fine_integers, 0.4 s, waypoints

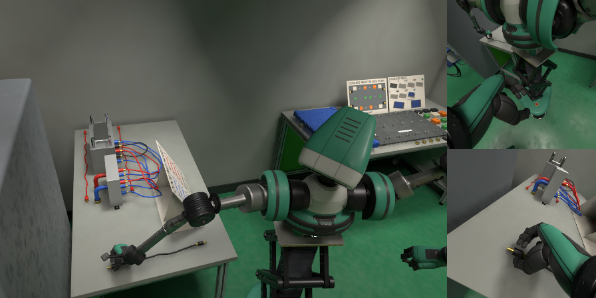R 49 -828 871, 3 -33 -94, -95 -30 8, 28, tips 15 25 124, 24 68 125, 6 68 125, -10 40 66, -21 40 60. L 254 290 1143, -35 20 -92, 32 94 9, 29, tips 15 -25 124, 24 -69 125, 7 -68 125, -10 -40 66, -21 -39 60. Base. Camera 963 -528 2093, -82 10 -56, 7 99 8
4923,-82830,87116,23229,-16844,3176,2842,1476,2487,12402,2390,6831,12488,646,6826,12518,-1024,4009,6637,-2116,3954,5954,25354,29047,114264,-4283,-27144,-2096,2876,1521,-2489,12417,2413,-6884,12484,652,-6845,12532,-994,-4009,6619,-2120,-3892,5985,0,0,0

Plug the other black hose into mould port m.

4945,-82849,86644,23237,-16833,3221,2865,1485,2470,12419,2360,6808,12482,648,6822,12521,-1027,4007,6638,-2081,3959,5964,25369,29059,114279,-4285,-27141,-2094,2918,1517,-2466,12422,2425,-6856,12488,653,-6911,12536,-997,-4013,6633,-2104,-3952,5931,1,-6,2
